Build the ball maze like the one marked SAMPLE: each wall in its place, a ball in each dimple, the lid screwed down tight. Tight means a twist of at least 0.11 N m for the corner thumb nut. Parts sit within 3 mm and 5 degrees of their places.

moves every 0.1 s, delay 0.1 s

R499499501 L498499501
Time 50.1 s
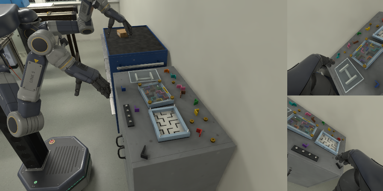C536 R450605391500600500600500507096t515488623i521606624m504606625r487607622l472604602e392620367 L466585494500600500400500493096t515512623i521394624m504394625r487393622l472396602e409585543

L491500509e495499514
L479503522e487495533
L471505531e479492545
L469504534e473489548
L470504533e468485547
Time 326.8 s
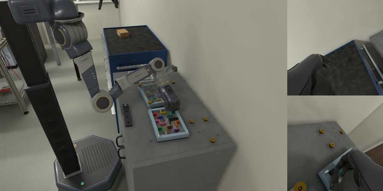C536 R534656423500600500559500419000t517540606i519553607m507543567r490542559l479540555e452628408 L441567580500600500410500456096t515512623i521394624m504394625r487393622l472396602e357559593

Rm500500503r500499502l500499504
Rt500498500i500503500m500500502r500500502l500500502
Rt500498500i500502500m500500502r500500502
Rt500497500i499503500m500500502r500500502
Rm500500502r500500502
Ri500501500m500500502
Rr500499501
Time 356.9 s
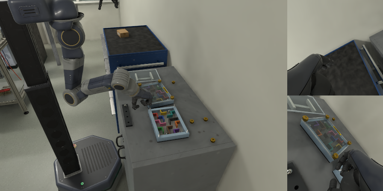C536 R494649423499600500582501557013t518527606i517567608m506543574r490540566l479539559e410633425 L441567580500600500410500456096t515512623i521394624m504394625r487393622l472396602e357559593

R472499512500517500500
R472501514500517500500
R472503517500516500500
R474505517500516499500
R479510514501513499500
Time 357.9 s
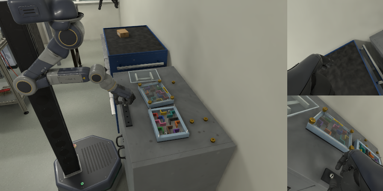C536 R475657435500600500598500520013t518527606i517567608m506543574r490540566l479539559e373611419 L441567580500600500410500456096t515512623i521394624m504394625r487393622l472396602e358559593

R501509499
R500509499
hold
hold
hold
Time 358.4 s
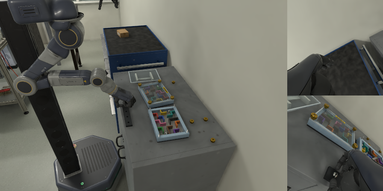C536 R475661435500600500598500520013t518527606i517567608m506543574r490540566l479539559e374611419 L441567580500600500410500456096t515512623i521394624m504394625r487393622l472396602e358559593

R498501498501500500500
R497502498
R497501498
hold
hold
hold
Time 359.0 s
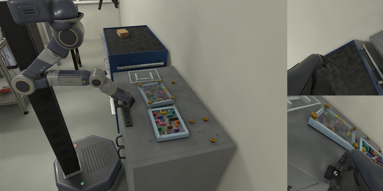C536 R474661435500600500598500520013t518527606i517567608m506543574r490540566l479539559e372610418 L441567580500600500410500456096t515512623i521394624m504394625r487393622l472396602e358559593

R500501499
R501502499
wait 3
Rt500505500i501496501
hold
hold
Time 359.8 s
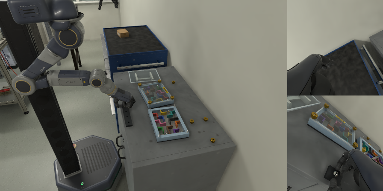C536 R475661435500600501598500520008t518530606i518563607m506543574r490540566l479539559e373611418 L441567580500600500410500456096t515512623i521394624m504394625r487393622l472396602e358559593

Rt500503499i500497499m500500499r500500499
Rt501508496i501492496m500500497r500500497l500501498
Rt501512494i502489494l500500497
Ri502490495m500500497r500500497
Ri502490496m500500497r500500497l501500498
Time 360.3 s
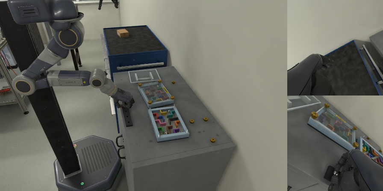C536 R475662435500600500598500520000t518536604i519559606m506543571r490540563l479539557e373611418 L441567580500600500410500456096t515512623i521394624m504394625r487393622l472396602e358559593

Ri501490496m500500497r500500497l501501498
Rt501508497i500492497m500500497r500500497l501501498
Rt501506498i499494497m500500497r500500497l500500498
Rt501504499i500496499m500500497l500500498
Rt501502499i501498499m500500497r500501497l500500498
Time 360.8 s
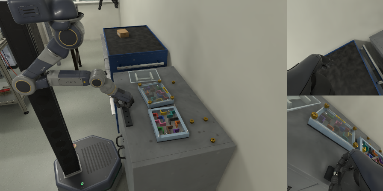C536 R475661435500600500598500520001t518535605i518558606m506543566r491540559l479540553e373611418 L441567580500600500410500456096t515512623i521394624m504394625r487393622l472396602e358559593

R500499499t500501500i500499500m500501498r499501499l500501499
R499497499t500499500i499500500m500501500r499502500
R500495497m500500502r499501501l500501501
R501497493m500500503r500501502l500500502
R502499491t500502500i500498499m500500503r500500503l500499502
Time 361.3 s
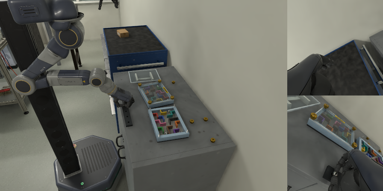C536 R475660434500600500598500520003t518533606i518560607m506544566r490542559l479541553e373611418 L441567580500600500410500456096t515512623i521394624m504394625r487393622l472396602e358559593

R502500490t500503500i501497499r500500501
R501499492t500504499i501496499m500500499r500500499l500500499
Rt500503499
R500500499i500497499
Rt500502499i500498499
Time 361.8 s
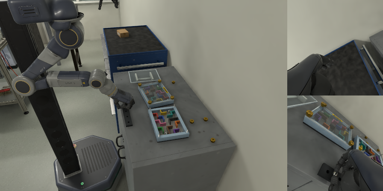C536 R476660431500600501598500520002t518534606i519559608m506544566r490541559l478540553e373611417 L441567580500600500410500456096t515512623i521394624m504394625r487393622l472396602e358559593

Rt500501499i500499499m500500501r500500501l501500501
Rt500501500m500500502r500500502l501500502
Rm500500503r500500503l501499503
Rt500501500i500499500m500500503r500499503
Rm500500503l500500502
